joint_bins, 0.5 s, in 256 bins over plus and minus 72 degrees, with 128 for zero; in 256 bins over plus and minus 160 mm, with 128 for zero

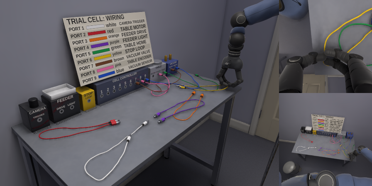R joints 90 111 -120 119 -64 -15 121, 274 -715 24, 0 -1 -100, 90 -44 0, 0, tips 0 -9 159, 15 6 160, -15 6 160. Torso joints 789. Camera 329 552 505, 33 -85 -41, -93 -36 0

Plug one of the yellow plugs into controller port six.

123 131 149 134 113 135 124 0 128 128 128 128 128 128 128 128 128 132
